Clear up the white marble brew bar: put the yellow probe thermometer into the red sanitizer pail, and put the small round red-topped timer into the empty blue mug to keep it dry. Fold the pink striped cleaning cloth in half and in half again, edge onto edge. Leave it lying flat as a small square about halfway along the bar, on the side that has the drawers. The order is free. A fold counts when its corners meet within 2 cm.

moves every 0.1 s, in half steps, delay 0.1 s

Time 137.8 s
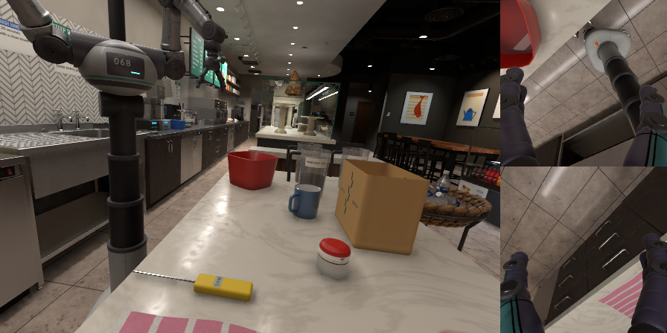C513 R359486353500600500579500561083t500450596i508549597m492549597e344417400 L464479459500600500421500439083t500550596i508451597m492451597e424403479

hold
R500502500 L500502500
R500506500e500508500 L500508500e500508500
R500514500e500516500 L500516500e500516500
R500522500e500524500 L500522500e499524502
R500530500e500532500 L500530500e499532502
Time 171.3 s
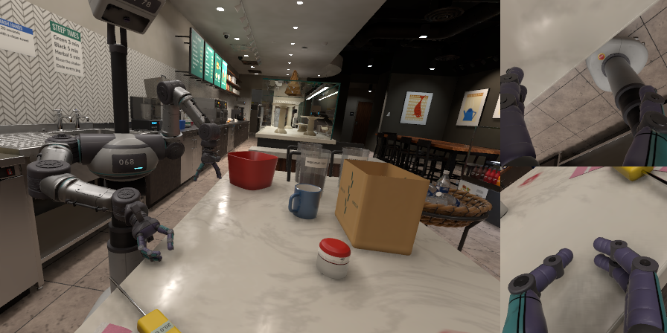C513 R461570355574528438432531433015t500486596i508513597m492513597e375549392 L464560459500600500421500439083t500550596i508451597m492451597e424485479

R498496496504502495500
R496496492509504491500m500502500
R495494486512504487500t500496500i500503500m500504500
R495492484517504483500t500498500i500502500m500502500
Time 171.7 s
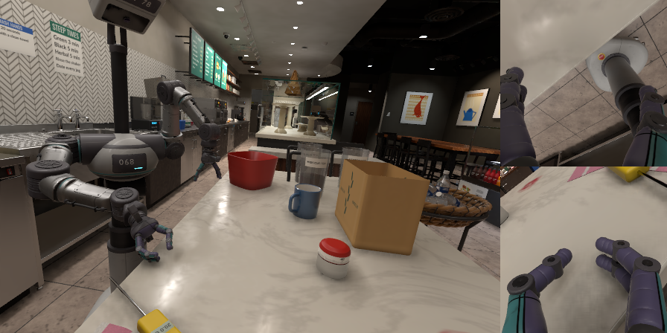C513 R460569354574527438433537436018t500485596i508515597m492514597e375550392 L464560459500600500421500439083t500550596i508451597m492451597e424485479

R493490482517504483500t500495500i500505500m500505500
R493490482517504483500t500498500i500502500m500501500
R493492485517504483500t500496500i500504500m500504500
R493492485519506481500t500498500i500501500m500502500
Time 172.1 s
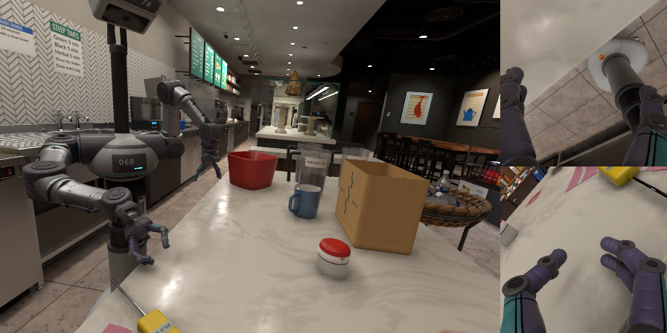C513 R459567349575526440437555445026t500481596i508518597m492518597e374550391 L464560459500600500421500439083t500550596i508451597m492451597e424485479

R493492482517506483500t500495500i500505500m500505500
R495490484516504482500t500499500i500502500m500502500
R495490484516504482500t500496500i500505500m500504500
R493490482517504483500t500499500i500502500m500502500
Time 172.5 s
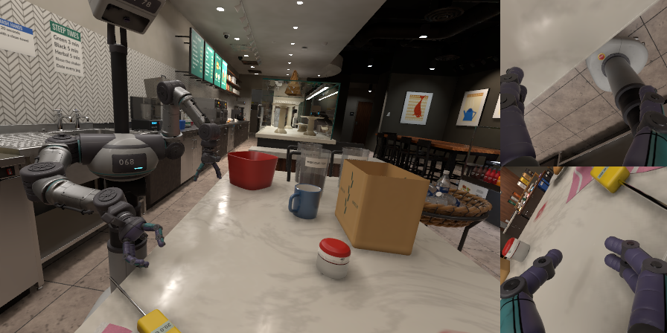C513 R458566346576524440443568454032t500478596i508521597m492521597e373551391 L464560459500600500421500439083t500550596i508451597m492451597e424485479

R493492482517506483500t500495500i500505500m500505500
R493492482519506481500t500498500i500501500m500502500
R493492485519504481500t500495500i500504500m500504500
R493490485517504483500t500499500i500501500m500501500
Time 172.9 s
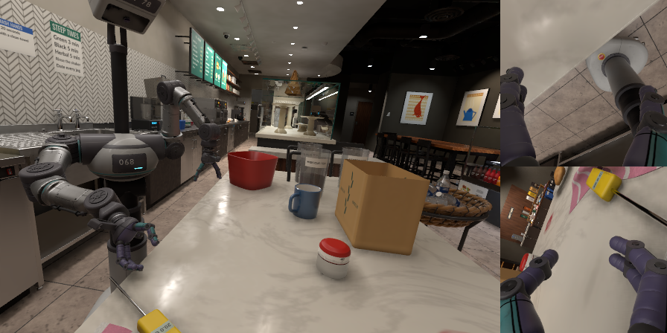C513 R457564342577522441452581468040t500474596i508525597m492525597e373551391 L464560459500600500421500439083t500550596i508451597m492451597e424485479

R495490484517504483500t500496500i500505500m500505500
R495490484517504483500t500499500i500502500m500502500
R495490484517506483500t500495500i500505500m500505500
R493490482517506483500t500498500i500501500m500501500
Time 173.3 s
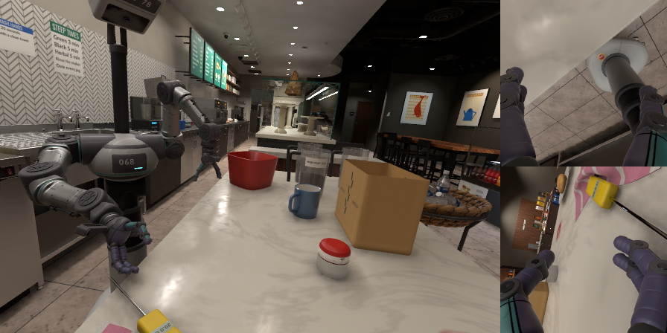C513 R455562339578520441462590481046t500471596i508528597m492528597e373551391 L464560459500600500421500439083t500550596i508451597m492451597e424485479

R493492485516504482500t500495500i500504500m500504500
R493492485516504482500t500499500i500501500m500501500
R495492484517504483500t500496500i500505500m500505500
R493490482517506483500t500499500i500501500m500501500
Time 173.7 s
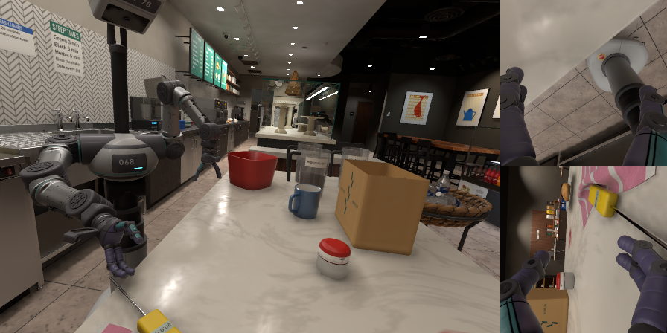C513 R454560336578518441472596492051t500468596i508531597m492531597e374551391 L464560459500600500421500439083t500550596i508451597m492451597e424485479

R493490482517506483500t500496500i500505500m500505500
R495492484517504483500t500499500i500501500m500501500
R495492486515504486500t500496500i500504500m500504500
R495494489511504488500t500493500i500507500m500507500
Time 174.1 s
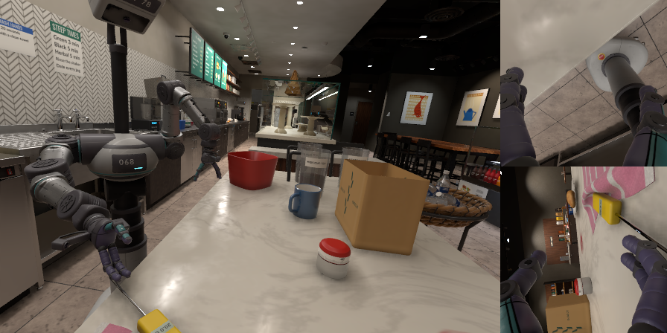C513 R453559332578516440484598506057t500465596i508534597m492534597e376549392 L464560459500600500421500439083t500550596i508451597m492451597e424485479

Rt500490500i500510500m500510500
R498498499501500498500t500489500i500511500m500511500
Rt500491500i500510500m500510500
Rt500494500
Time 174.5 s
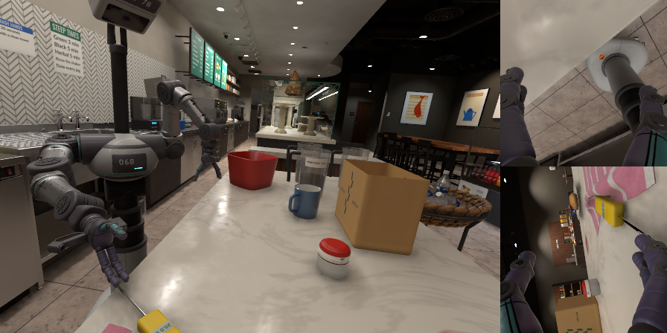C513 R453558331578516440488599509079t500454596i508545597m492545597e377548393 L464560459500600500421500439083t500550596i508451597m492451597e424485479

hold
hold
R500506500
R500514500
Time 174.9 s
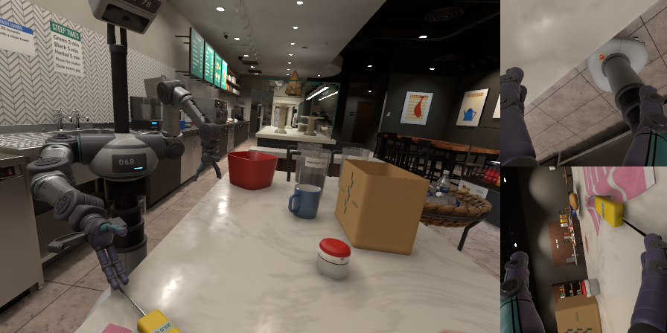C513 R453559331578516440487599509083t500450596i508550597m492550597e377548393 L464560459500600500421500439083t500550596i508451597m492451597e424485479

R502518501
R503516502
R506508505
R509502509
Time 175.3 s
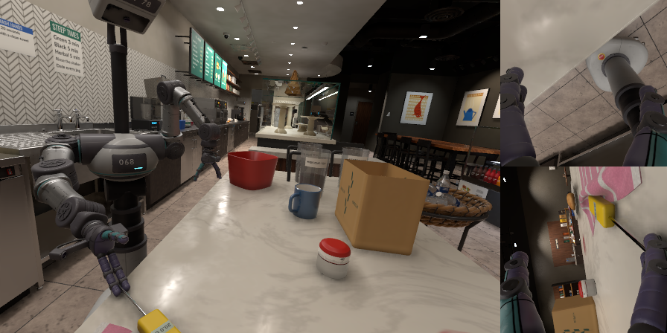C513 R453562331578516440487599509083t500450596i508550597m492550597e378549394 L464560459500600500421500439083t500550596i508451597m492451597e424485479

R514500515500498500500
R517500520
R519500521501498498500
R517498520i500500499
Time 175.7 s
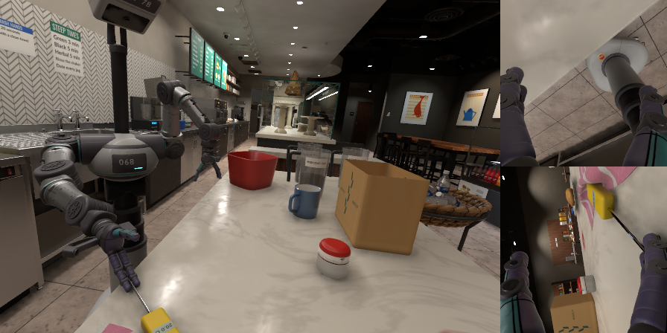C513 R457562335579516441488599509083t500450596i508549597m492549597e379551395 L464560459500600500421500439083t500550596i508451597m492451597e424485479

R518498523500498500500m500500499
R517500525
R514500528500496500500
R512498528500494500500m500502499
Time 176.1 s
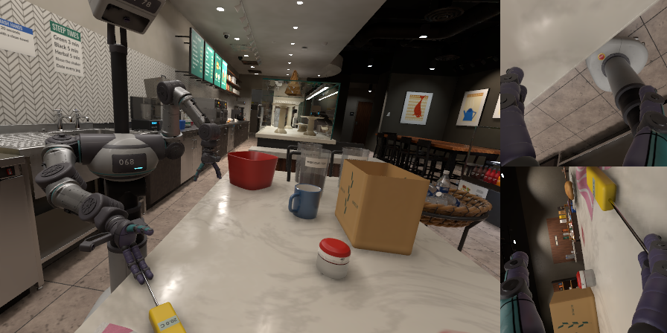C513 R460562339580516442487599509083t500450596i508550596m492548597e380553396 L464560459500600500421500439083t500550596i508451597m492451597e424485479

R508500530500494500500e487524501
R507500535500494500500
R504498535500494500500i500499501m500502499
R506498536500494500500
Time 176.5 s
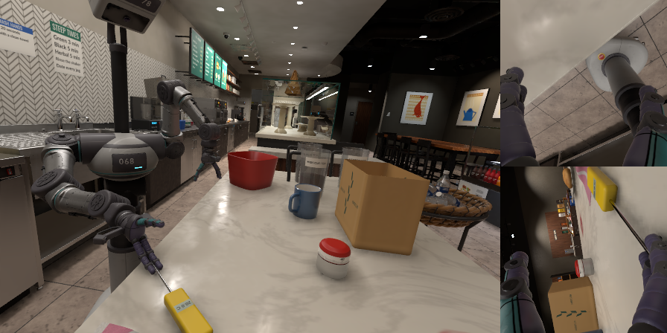C513 R462562347582516446487599509083t500450596i508550596m492548597e376558395 L464560459500600500421500439083t500550596i508451597m492451597e424484479

R506500536500494500500i500498501m500502499
R506500536500494500500
R505500531m500503499
R505500524500496500500
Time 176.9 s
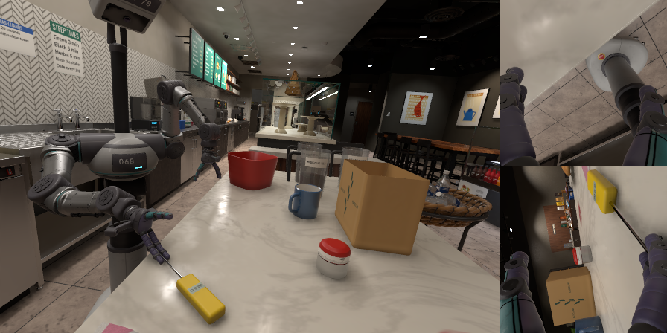C513 R463562355584516449486599508083t500450596i508550596m492549597e375562395 L464560459500600500421500439083t500550596i508451597m492451597e424484479

R502498514i500498501
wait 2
Rm500501500
Ri500497502
R499498509500492500500
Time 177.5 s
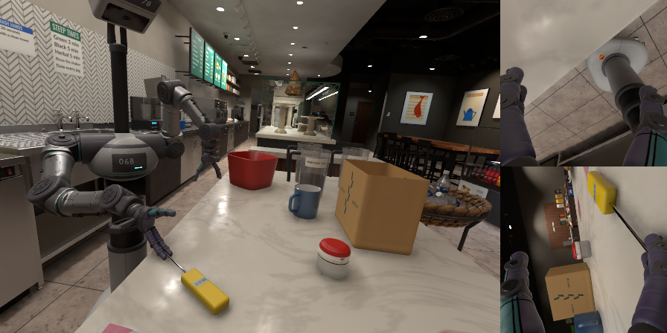C513 R463562356585516450486599508083t500450596i508550596m492550596e374562395 L464560459500600500421500439083t500550596i508451597m492451597e424484479

R494498518500484500500
R490500527500478500500
R488498536500472500500i500496501
R488498536500470500500
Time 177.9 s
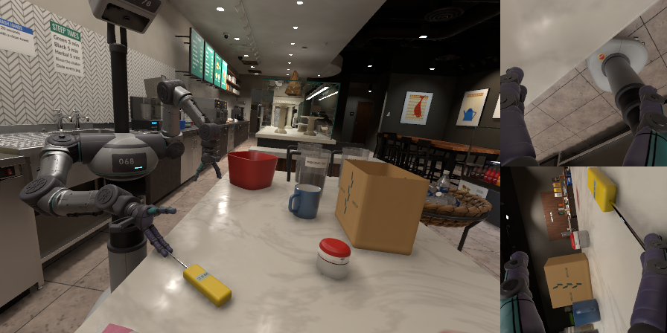C513 R462562360589516458485599507083t500450596i508550597m492550597e370562393 L464560459500600500421500439083t500550596i508451597m492451597e424484479

R490500535500470500500m500501499
R490500535500470500500i500497500
R490498535500468500500
R491498533500468500500
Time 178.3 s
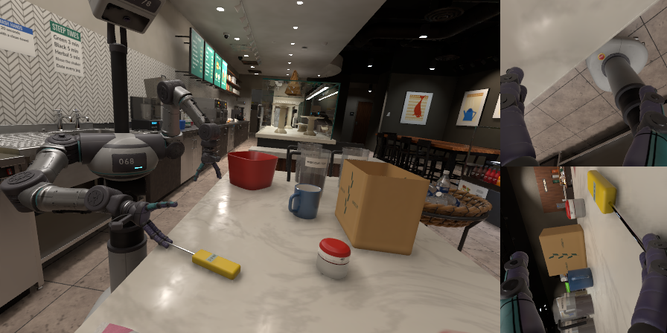C513 R460562368596516479484599503083t500450596i508549597m492549597e364556388 L464560459500600500421500439083t500550596i508451597m492451597e424484479

R490500527501470498500
R488500523501472498500
R487500525500472500500i500498501
R490502527499470502500
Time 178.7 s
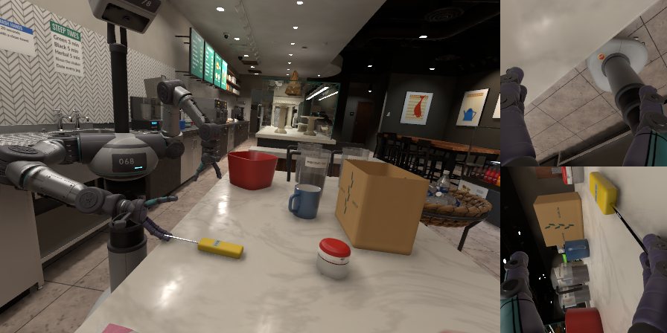C513 R457561375599515503485599500083t500450596i508549596m492549597e364536386 L464560459500600500421500439083t500550596i508451597m492451597e424484479

R490502527499470502500
R490502527500470500500
R490500527502470501500
R493500527502470501500i500497502
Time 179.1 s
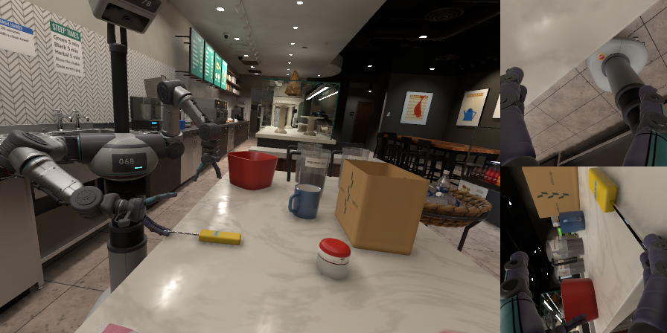C513 R455561380596515522485599496083t500450596i508549596m492549597e366532387 L464560459500600500421500439083t500550596i508451597m492451597e424484479

R493500527500468500500
R493500527500468500500m500502500
R491500526500470500500
R491500526500470500500
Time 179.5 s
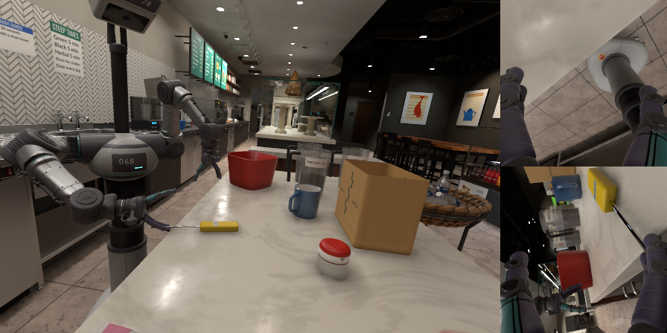C513 R453561386588516545486599493083t500450596i508549597m492550597e371532389 L464560459500600500421500439083t500550596i508451597m492451597e424484479

R491500526500470500500
R492500524500470500500
R494498525500470500500m500500499
R494498525500470500500i500498500
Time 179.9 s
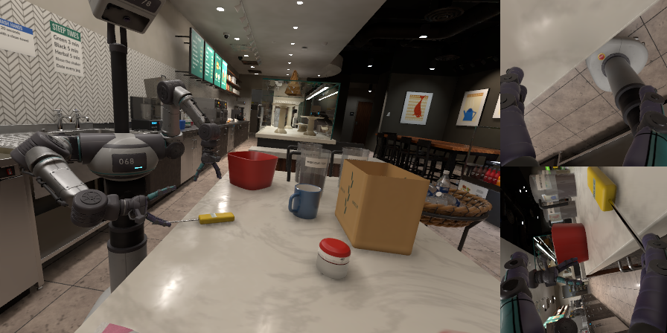C513 R451562392576516564488599490083t500450596i508549597m492550597e375534392 L464560459500600500421500439083t500550596i508451597m492451597e424484479

R492500524500472500500m500500499
R493500520500476500500
R495500516500480500500
R497498510i500499501
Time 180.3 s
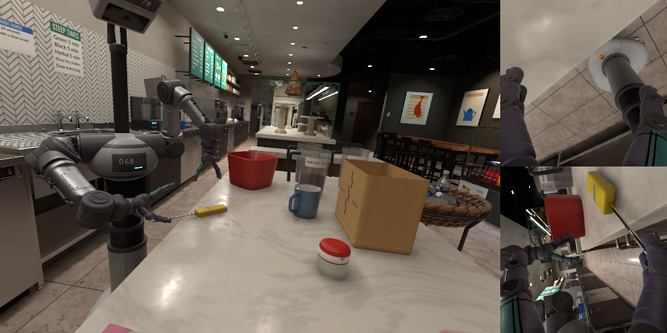C513 R450562396563516576489599488083t500450596i508549597m492549597e379537394 L464560459500600500421500439083t500550596i508451597m492451597e424484479

hold
hold
R500500500
R500500500501502498500m500502500 Lt500499500i500501500m500501500
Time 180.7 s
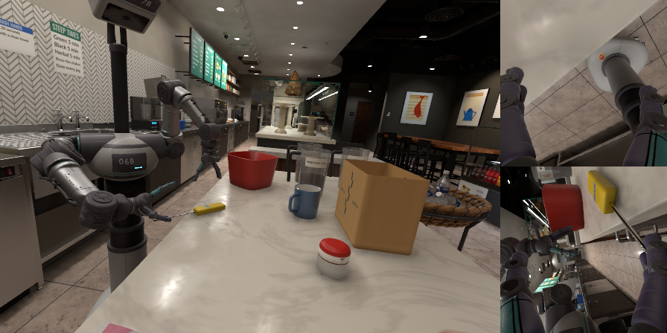C513 R449561398560516579490599488083t500450596i508550597m492549597e380538395 L464560459500600500421500439083t500550596i508451597m492451597e424484479

R495500496501514498500 L504498495494508501500
R490496493498526499500 L507496488490518500500t500498500i500502500m500502500
R486484492499522502500 L509496481487526501500t500496501i500503501m500503501
R485472489498510499500i500498500 L509496477483530503500t500498500i500501500m500501500
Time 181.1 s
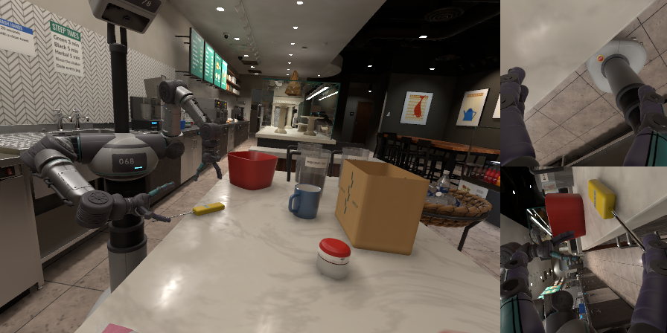C513 R448561396569516571489599489083t500450596i508549597m492551597e373531391 L465560457499600495416497446083t500548596i508452597m492452597e427484481

R487470488492502497500i500500499m500499500 L512496477482532504500t500496501i500503501m500503501
R484474488486500495500 L512494477482532501500t500500499i500500499m500500499
R481480486477504491500m500499500 L512494477482532501500t500497501i500502501m500502501
R480484483469506488500i500501500 L510494475482534501500t500491502i500507502m500507502
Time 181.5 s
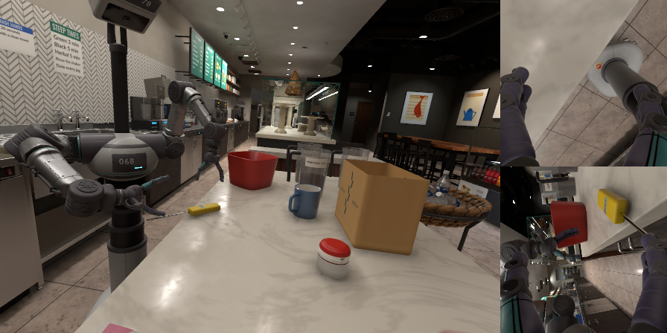C513 R445555394571518568492598482083t500450596i508548597m492550597e368526390 L468559452495598483406490468080t500545596i508455597m492455597e435484487

R482490484465506487500i500501500 L512496474483534503500t500499500i500501500m500501500
R483494485463504486500 L513496475483532503500t500494501i500505501m500505501
R482494487463504486500 L512496477480532503500t500504498i500497498m500497498
R482494487465506487500 L512496477480534503500t500502499i500500499m500500499
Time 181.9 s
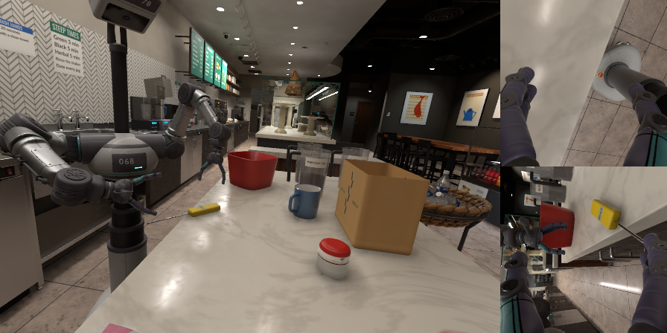C513 R442554391576526560500592461083t500450596i508549597m492549597e364522389 L470558447489596474401486490072t500541597i508458598m492458598e441486490

R482496487465506487500 L512496477482532501500t500495500i500503500m500503500
R483496485463506486500 L512494474483532503500t500500499i500499499m500499499
R482496487465506484500 L512494474483534503500i500499500m500499500
R484496488466506485500 L513496475482534501500t500494500i500505500m500505500
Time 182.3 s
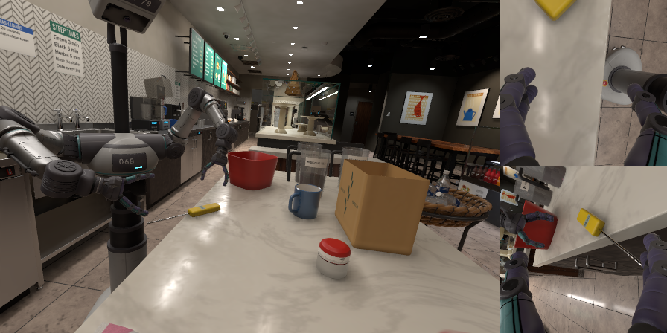C513 R438553387582532548508576436083t500450596i508549597m492549597e355518388 L473557441478591464403485520070t500540597i508459597m492459597e452491494

R484496488465506487500 L513496475480532503500t500501500i500500499m500500499
R482494487463506486500 L512496474480532503500t500499500i500501500m500501500
R482496487465506487500 L512496474483532503500t500493500i500505500m500505500
R484496488465506487500 L512496474483534503500t500501500i500501500m500501500
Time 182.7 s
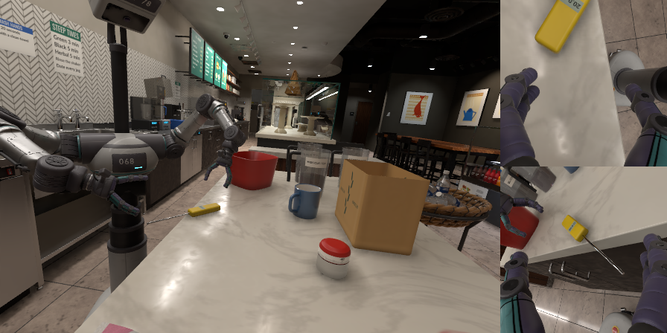C513 R434552384588533535512556418083t500450596i508549597m492549597e347518387 L476556435468585458411488545068t500539597i508460597m492460597e460498493

R487496488465504487500 L514496471482534501500t500499500i500502500m500502500
R485496487463504486500 L516498467482532501500t500491500i500509501m500509501
R485498487465506484500 L516502472480532503500t500501500i500499500m500499500
R485498487466506485500 L515506476482532504500t500494500i500505500m500505500
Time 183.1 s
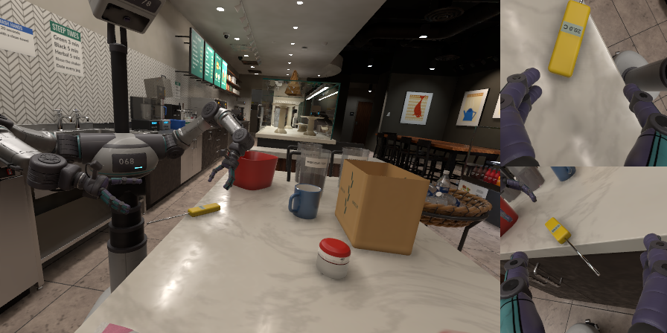C513 R431551381592531523513531406083t500450596i508549597m492549597e340521386 L479556429456579457425494566056t500533597i508465598m492465598e466506489

R487500488465504490500 L516512485486524502500t500505499i500497499m500497499
R487500488464504491500 L514518491492514501500
R487498488464502498500 L514526495497506500500
R488498486464502506500 L514528498
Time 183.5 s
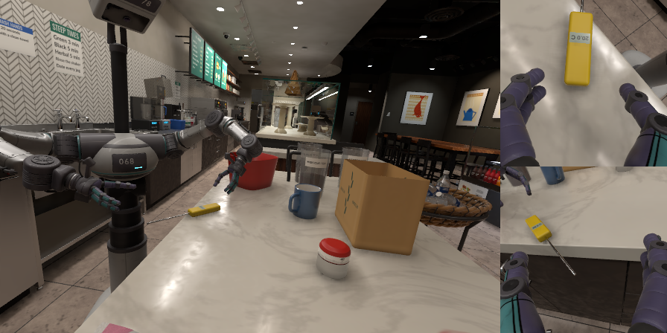C513 R429551378595528514512508401083t500450596i508549597m492549597e336523386 L482558426449574457436500577059t500535597i508465597m492465597e468512485

R489498485463500510500 L510520500
R489500485463500513500
R489500485463500513500
R491500486463502510500
